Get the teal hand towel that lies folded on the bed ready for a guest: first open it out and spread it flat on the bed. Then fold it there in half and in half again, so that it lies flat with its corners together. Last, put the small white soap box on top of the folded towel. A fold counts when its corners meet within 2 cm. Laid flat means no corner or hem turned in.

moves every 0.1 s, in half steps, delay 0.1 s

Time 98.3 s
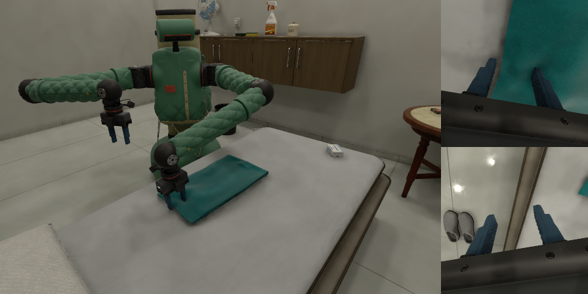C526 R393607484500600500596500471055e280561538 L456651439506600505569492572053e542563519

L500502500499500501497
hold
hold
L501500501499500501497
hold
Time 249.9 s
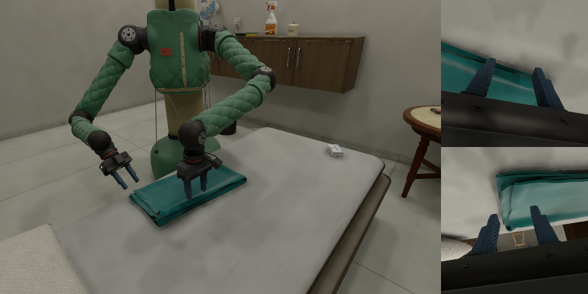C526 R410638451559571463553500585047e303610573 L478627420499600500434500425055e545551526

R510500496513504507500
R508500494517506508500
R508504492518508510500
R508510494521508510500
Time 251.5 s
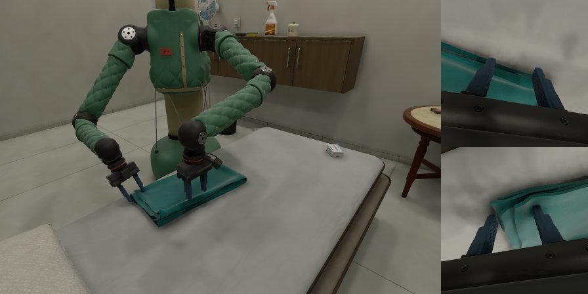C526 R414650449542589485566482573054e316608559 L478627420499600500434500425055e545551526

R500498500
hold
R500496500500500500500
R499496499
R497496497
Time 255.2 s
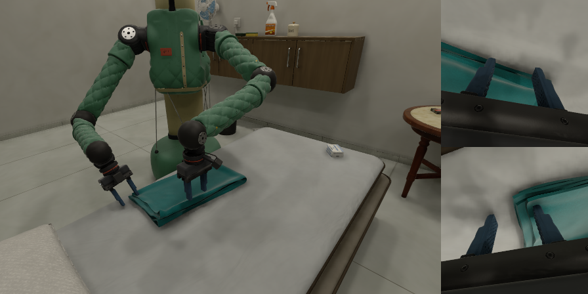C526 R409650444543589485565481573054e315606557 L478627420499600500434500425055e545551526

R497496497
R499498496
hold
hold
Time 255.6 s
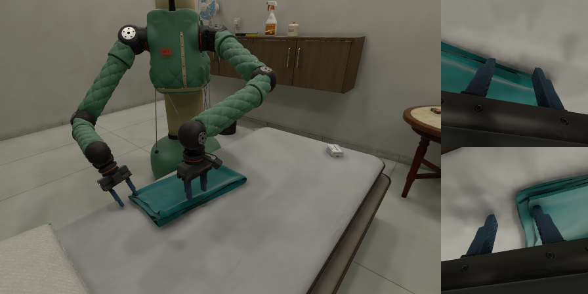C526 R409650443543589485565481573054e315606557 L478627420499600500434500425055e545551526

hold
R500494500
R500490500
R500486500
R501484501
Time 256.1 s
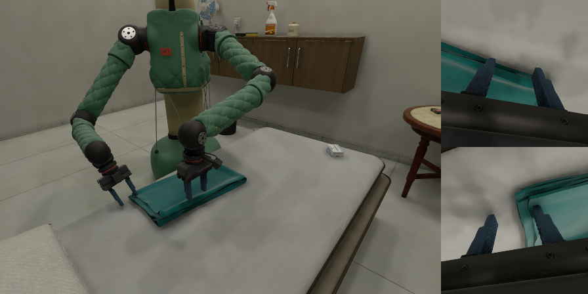C526 R409650443543589485565481573054e315606557 L478627420499600500434500425055e545551526

R501482501
R501480501
R501480501
R501480501
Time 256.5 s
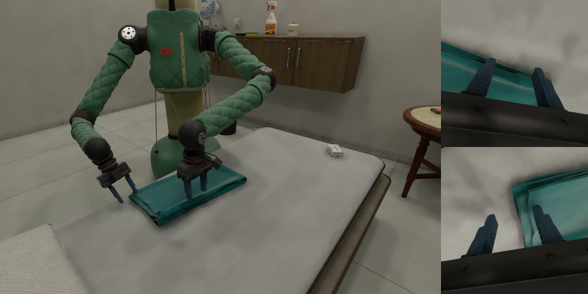C526 R409646443542589485565481573054e315605556 L478627420499600500434500425055e545551526

R500480503
R499478501
R499480501
R500484500
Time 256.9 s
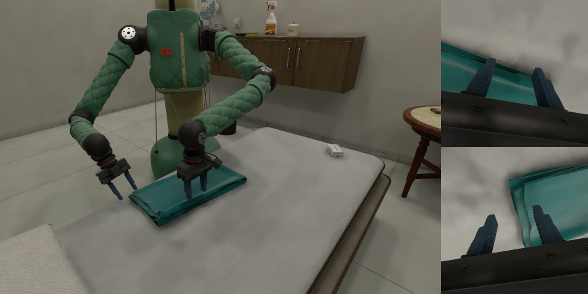C526 R409642443542589485566481573054e314604555 L478627420499600500434500425055e545551526

R500488500
R500490500
hold
hold
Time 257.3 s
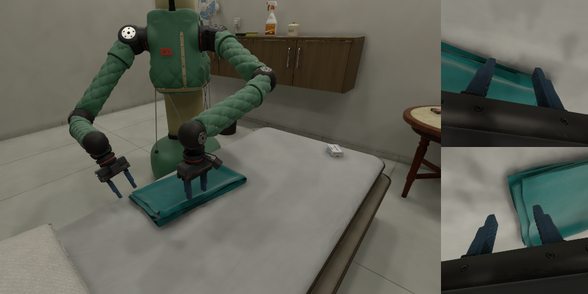C526 R409640443542589485565481573054e314604555 L478627420499600500434500425055e545551526

hold
R503496503500500500505
R506496506
R508498508499500501500
R510500510497500503500
R514502511497500503500
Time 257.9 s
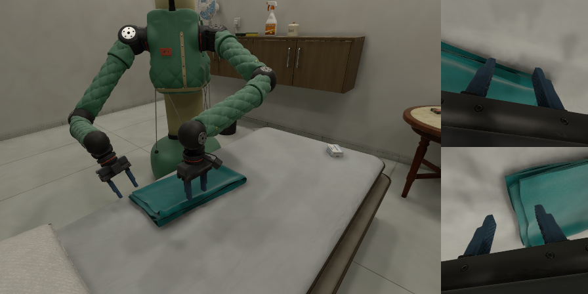C526 R409640444542589485566481573059e314604555 L478627420499600500434500425055e545551526

R516504513497500503500
R514508514497500503500
R511510511496500501500
R510512510494500503500
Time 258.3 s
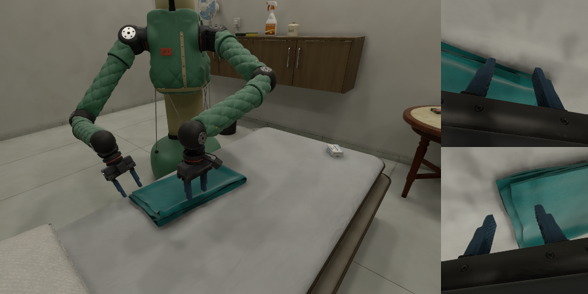C526 R413642446540590483566485574059e315605556 L478627420499600500434500425055e545551526

R507514510496500504500
R503516506
R501518501
R501518501
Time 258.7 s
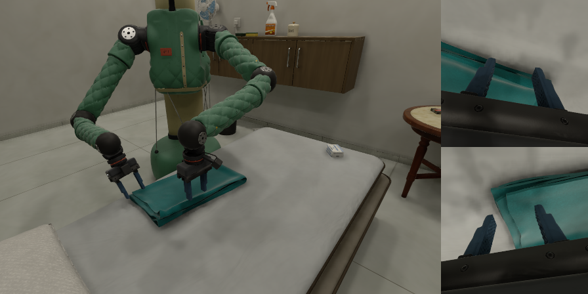C526 R414646448538590480566488574059e315607558 L478627420499600500434500425055e545551526

R501514501
R499508501
R499506501
hold
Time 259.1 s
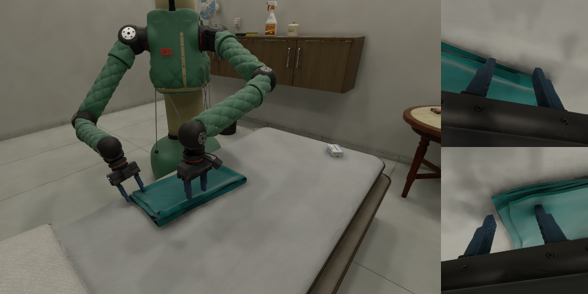C526 R414650448539590480566488574059e315608558 L478627420499600500434500425055e545551526

hold
hold
hold
R499500499
R497500497
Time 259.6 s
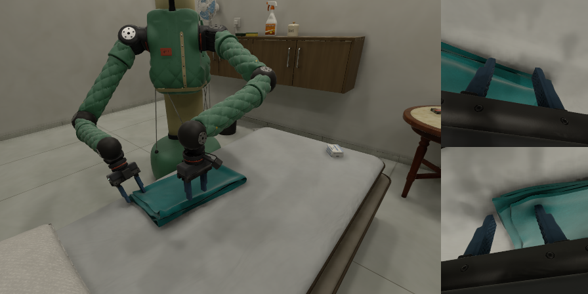C526 R414650448539590480566488574059e316608558 L478627420499600500434500425055e545551526

R494498497
R493498496
R493498496
R493498496
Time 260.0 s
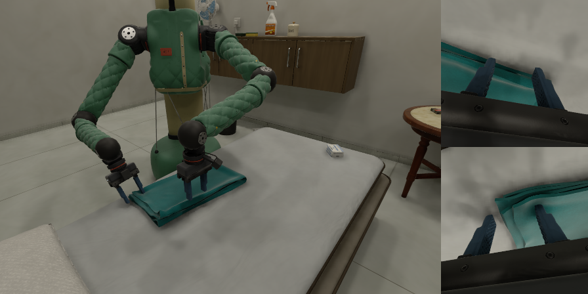C526 R413650447539590480566488574060e315608558 L478627420499600500434500425055e545551526

R492498494
R492498494
R493498496
R494498497
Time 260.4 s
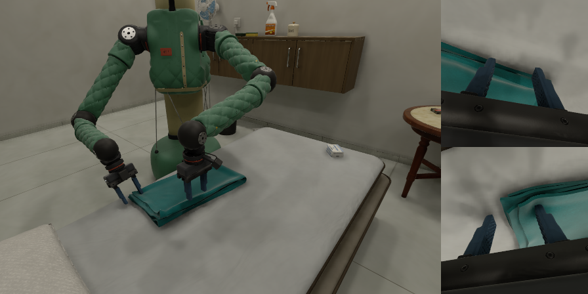C526 R412650446539590480566488574059e315607558 L478627420499600500434500425055e545551526

R494498497
R494498497
R494498497
hold
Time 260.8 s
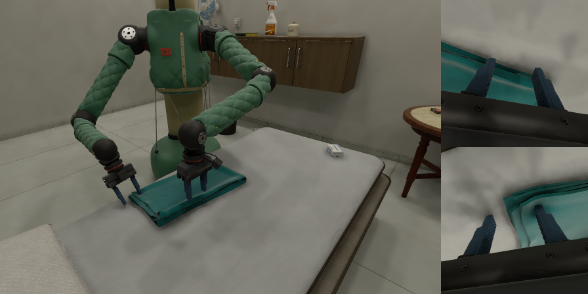C526 R411650445539590480566488574059e315607558 L478627420499600500434500425055e545551526

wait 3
R499500501
R499502501
hold
R499502499
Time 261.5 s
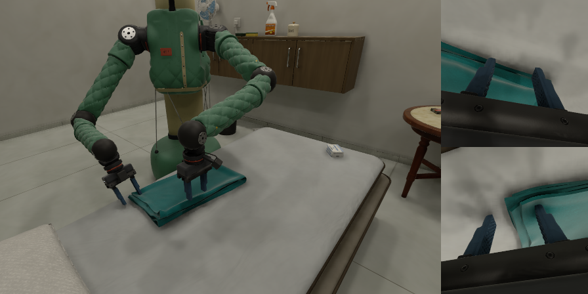C526 R411651445539590480566488574059e315607558 L478627420499600500434500425055e545551526

R497502497
R494500497
R494500497
R493500496
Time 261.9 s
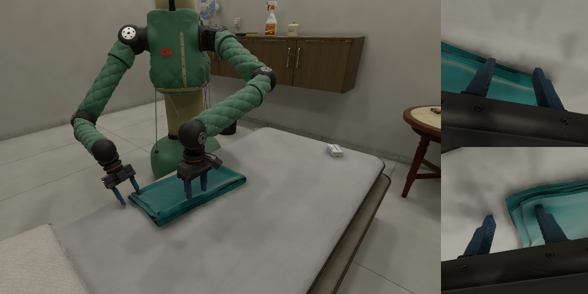C526 R410651445539590481566487574060e315607558 L478627420499600500434500425055e545551526

R493502496
R493502496
R493500496
hold
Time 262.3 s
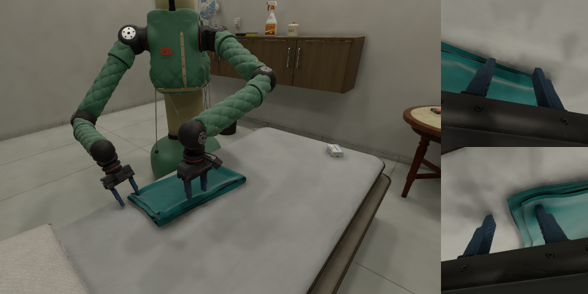C526 R409651444539590481566487574060e315607558 L478627420499600500434500425055e545551526

R496502496
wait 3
R497500500
R496498499
R496496499
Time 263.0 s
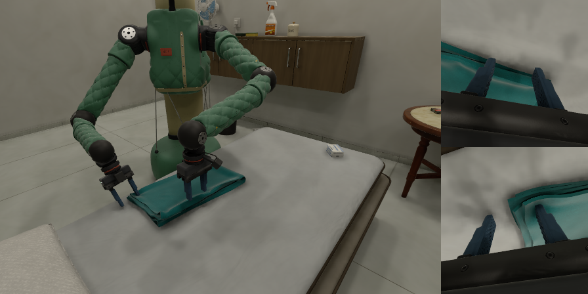C526 R409651444539590481566487574060e315606558 L478627420499600500434500425055e545551526

R496496499
R496496499
R494496497
R494498497
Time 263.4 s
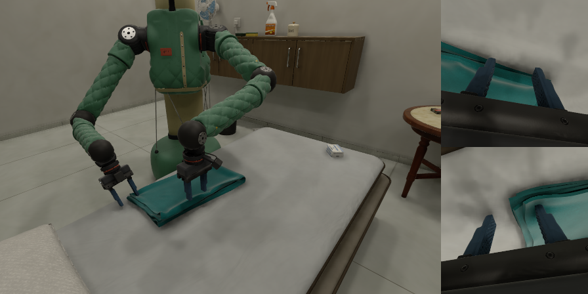C526 R408650443539590481566487574060e314606557 L478627420499600500434500425055e545551526

R494498497
R496498499
R494498497
R494498497
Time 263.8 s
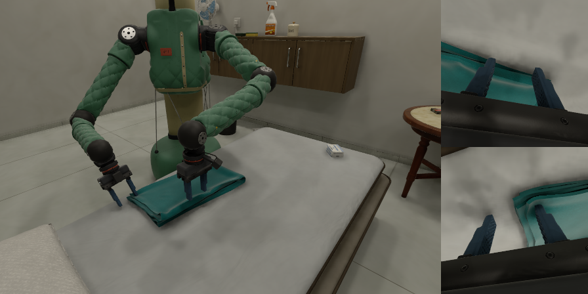C526 R407650443539590480566487574059e314606557 L478627420499600500434500425055e545551526

R496498496
R497498497
R497498497
hold
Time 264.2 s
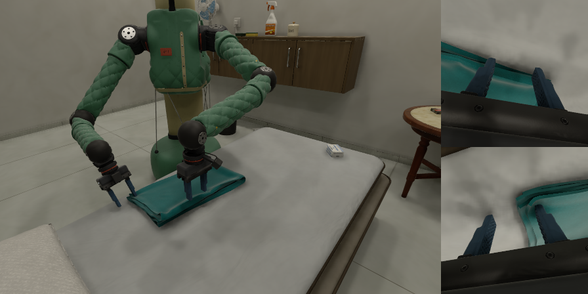C526 R407650442539590481566487574059e314606557 L478627420499600500434500425055e545551526

hold
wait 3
R497498497
R496498496
R496498496
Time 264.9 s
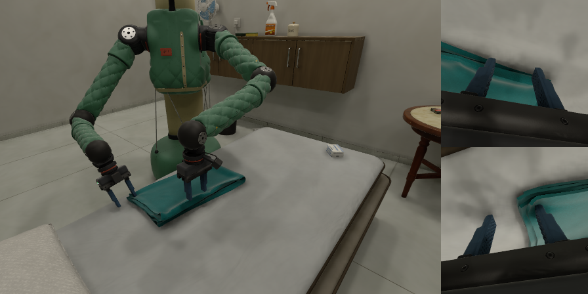C526 R406650442539590481566487574059e314606557 L478627420499600500434500425055e545551526

R497498497
R497498497
hold
hold
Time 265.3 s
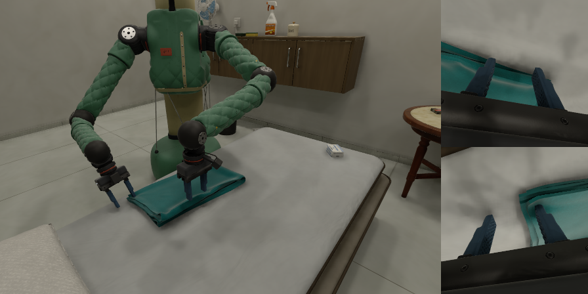C526 R406650441539590481566487574059e314605557 L478627420499600500434500425055e545551526

hold
R500494500
R500490500
R500488500
R500484500
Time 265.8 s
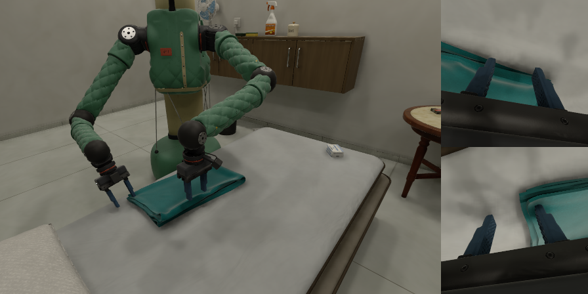C526 R406650441539590481566488574059e314605557 L478627420499600500434500425055e545551526

R499480501
R497480503
R497480503
R499480504
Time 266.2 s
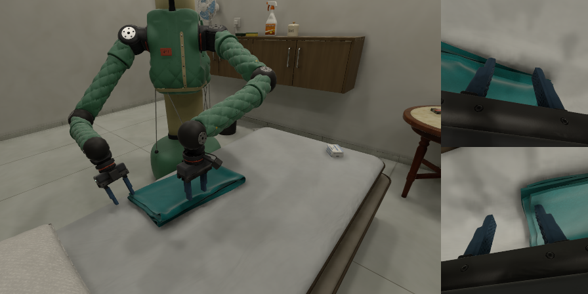C526 R405647441538590480566488574059e313604556 L478627420499600500434500425055e545551526

R496480504
R496482504
R496484504
R496486507
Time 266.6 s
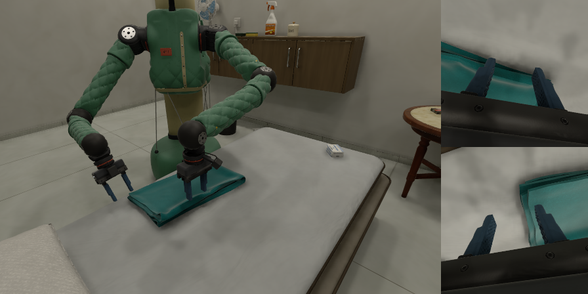C526 R404643442538590480566488574059e311603556 L478627420499600500434500425055e545551526

R497488506
R499490504
R499492501
hold
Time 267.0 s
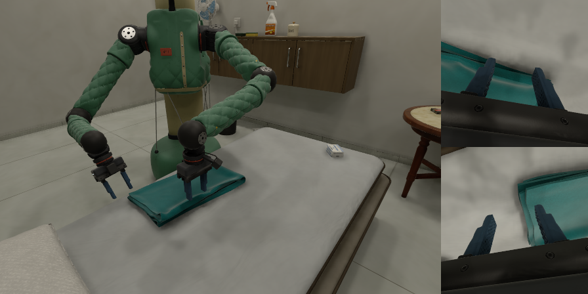C526 R404641443538590480566488574059e310603557 L478627420499600500434500425055e545551526

hold
hold
R496488510497498500500
R490476518496498499500
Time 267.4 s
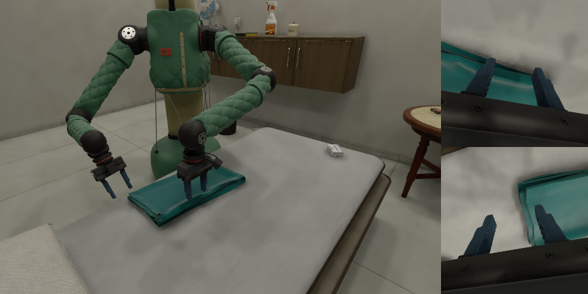C526 R404641443538590480566488574059e310603557 L478627420499600500434500425055e545551526

R484462530494498500500e469492514
R482450538492496500500
R477442545490496499500
R475438551489496497500
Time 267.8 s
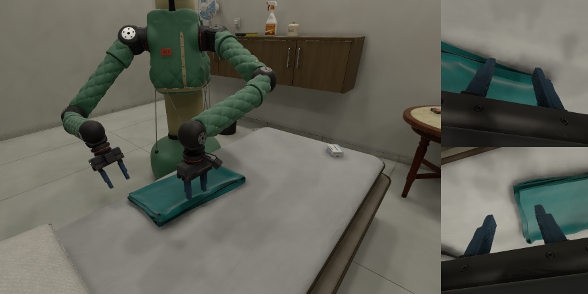C526 R400634448539589477565492576059e302601561 L478627420499600500434500425055e545551526

R475436554490494499500
R473436552490494499500
R475438548492496497500
R479448541492496497500
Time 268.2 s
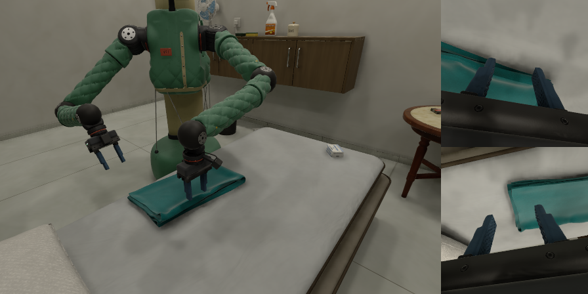C526 R394619461541586470562498579059e290597569 L478626420499600500434500425055e545551526

R484454533493496499500
R491468523496498499500
R497484511
hold
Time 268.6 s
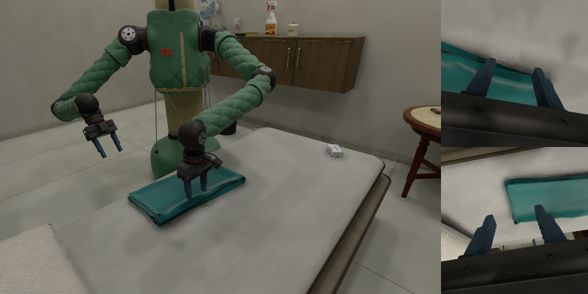C526 R391611467543584467560500580059e283594574 L478626420499600500434500425055e545552526

R501496501
hold
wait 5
L516492510500494500540e503500503
L533488518500488500540e523496511
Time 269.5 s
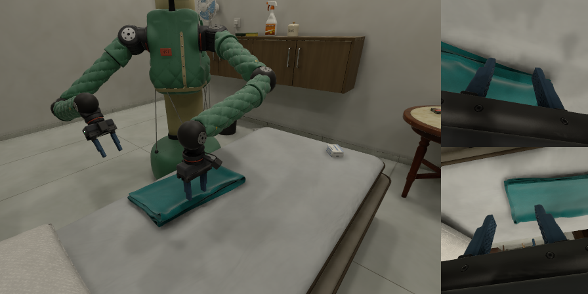C526 R391611467543584467560500580059e283594574 L478627420499600500434500425055e545552526

L554484528499482501540
R501496501 L561484538500478500529
L574482545500472500500
L579478551500470500500
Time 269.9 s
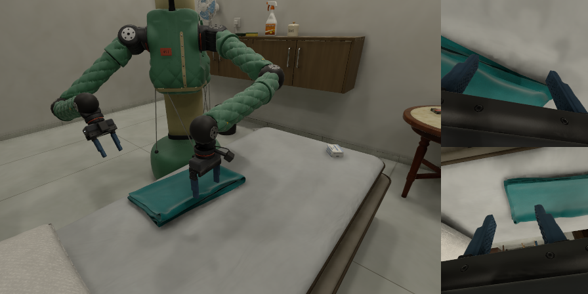C526 R391611467543584467560500580059e283594574 L488624426500600500444500417100e556550532

L586478555500468500500e574496548
L582480554501468501500e566492547
L583480552501468501500
L583480552501468501500
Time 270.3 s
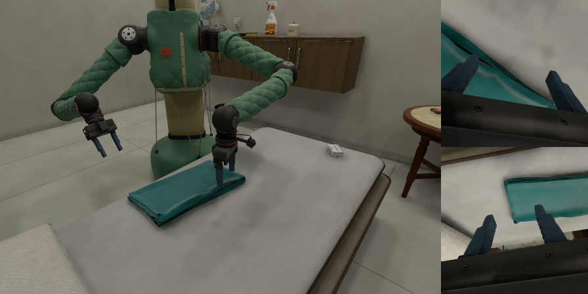C526 R391610467543584467560500580059e283594574 L505620437500600499465499406100e574548543

L585484554500468500500
L583486555501468499500
L583490555503468500500
L581492552501468501500e548492554
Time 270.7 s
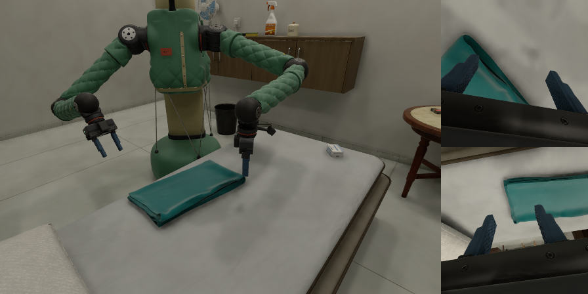C526 R391611467543584467560500580059e283594574 L524617449500600499489499401100e589547557

L585492554500468500500e549488558
L581488555500468500500e545488557
L583490561500468500500
L583492564500468500500
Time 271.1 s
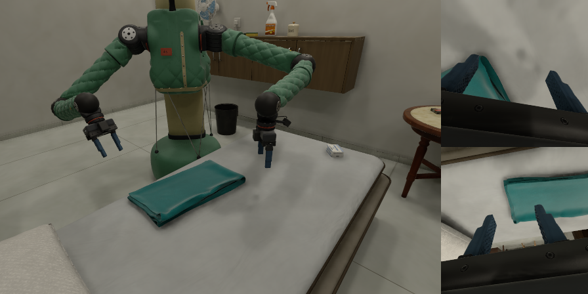C526 R391611467543584467560500580059e283594574 L542616460500600499514499401100e602543572

L582494565500468500500
L581496561500468500500
L579494554501468499500
L573496551503470500500
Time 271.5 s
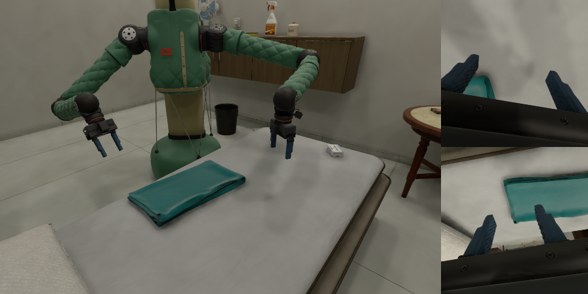C526 R391610467543584467560500580059e283594574 L561615474500600499538499407100e612540589

L573498554501470501500e525480554
R499498501 L573500559500472500500
L578500564500472500500
L578502564500470500500
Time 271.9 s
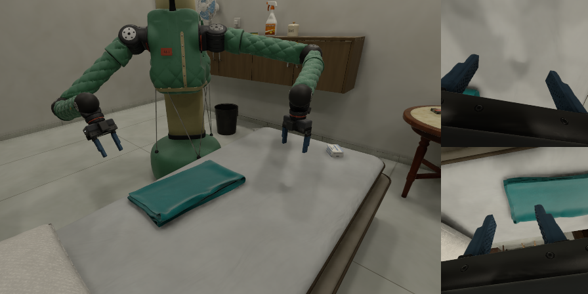C526 R391610467543584467560500580059e283594574 L578615486500600499558500418100e619535603

L582502565500470500500
L579504562500472500500
L579504559500472500500
L578506558500470500500
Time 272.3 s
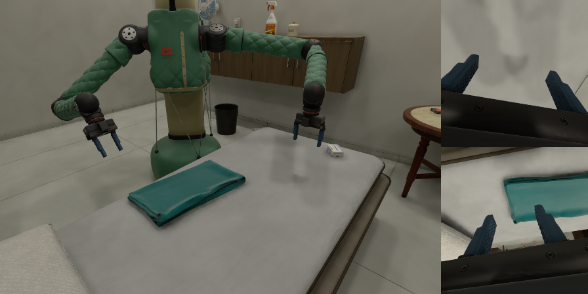C526 R391610467543584467560500580059e283594574 L595616500500600499574500433100e624529619

L578508558501472499500
L582510562501472499500
L579508562500472500500
L576508562500470500500
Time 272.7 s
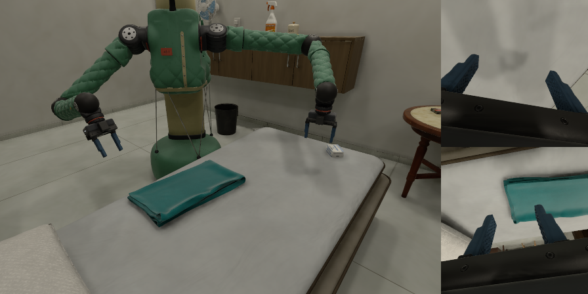C526 R391611467543584467560500580059e283594574 L613619513500600500587500451100e626524632

L573510562500470500500
L571512562499470499500
L572514564499470499500
L571514559500472500500
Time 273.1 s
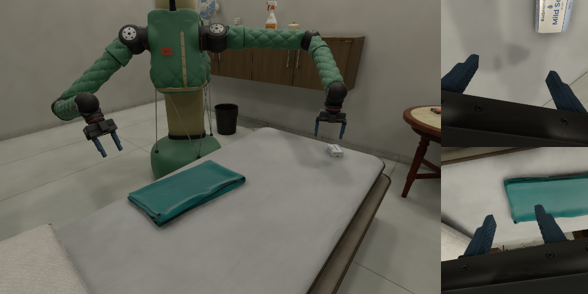C526 R391611467543584467560500580059e283594574 L629622526500600499596500472100e627517643

L569512558500474500500
L561506550500478500500
L548506540501482499500
L534504528500488500500
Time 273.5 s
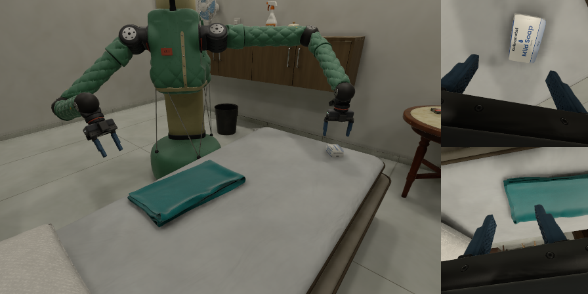C526 R391610467543584467560500580059e283594574 L644625539500600499600500491100e627512650

L516502516500494500500
hold
hold
hold
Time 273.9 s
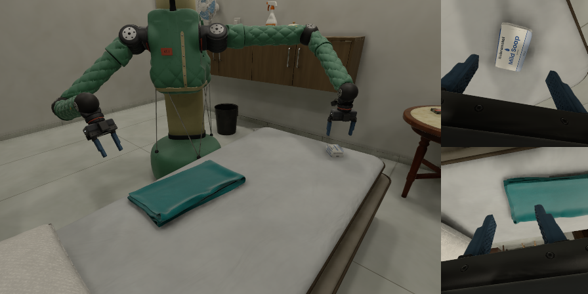C526 R391611467543584467560500580059e283594574 L649627542500600500600500497100e627511652

hold
hold
L497496500
hold
L497496500
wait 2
L499504501
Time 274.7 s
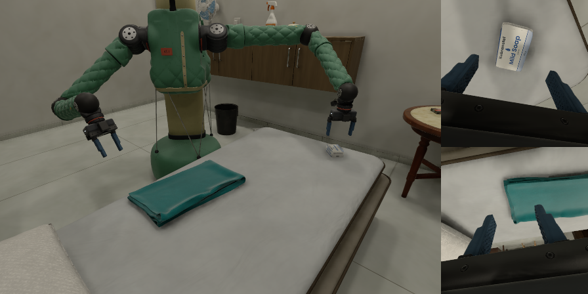C526 R391611467543584467560500580059e283594574 L649627542500600500600500497100e627511651

L497514500
L497526500
L499534501
L500538503
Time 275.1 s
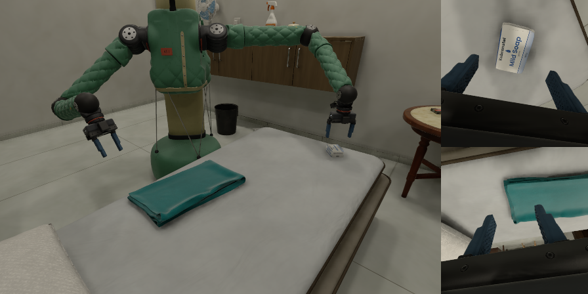C526 R391611467543584467560500580059e283594574 L648629542500600500600500497100e627513650

L501538501
L500544503
L499546501
L499542501
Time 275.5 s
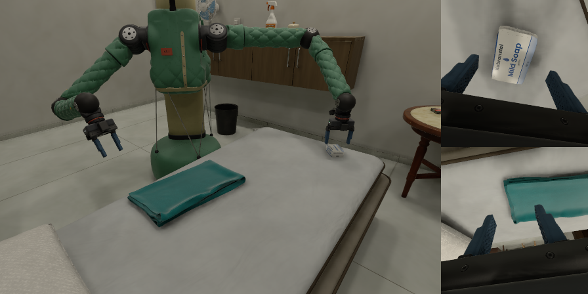C526 R391610467543584467560500580059e283594574 L649639542500600500600500497100e627516646

L499536501
L499528501
L500518500
L500506500
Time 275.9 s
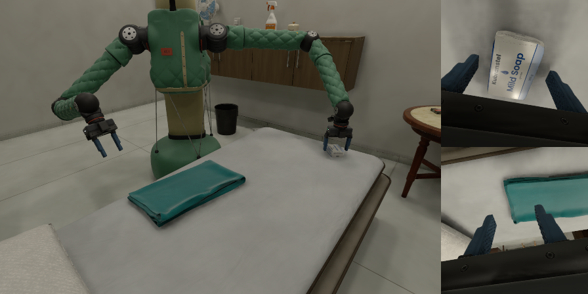C526 R391611467543584467560500580059e283594574 L648649542500600500600500497100e627520643

hold
hold
L500496500500500500496
hold
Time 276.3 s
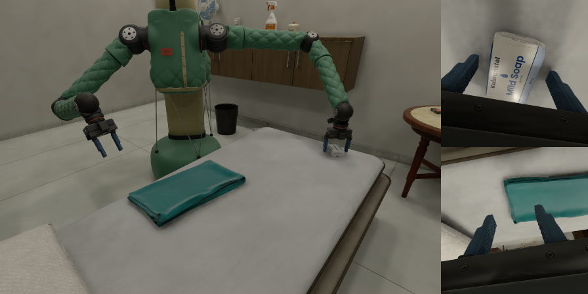C526 R391611467543584467560500580059e283594574 L648651542500600500600500497100e627521643

L499496501499500499496
L499496501499500499496
L499496501500500500496
L500496500500500500496
